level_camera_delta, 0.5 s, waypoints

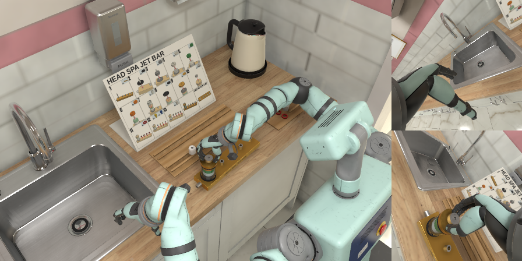R 35 995 800, 1 100 -1, -92 1 39, 29, tips 13 20 104, 20 61 105, 6 62 105. L -148 846 470, -1 100 0, 93 1 -38, 81, tips 13 10 103, 18 -89 104, 3 -90 105. Base. Camera 1118, -1 73 68, 100 1 0

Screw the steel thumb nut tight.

R500501502500374500503t500497500i500501500m500501500 L500500499 B500500500
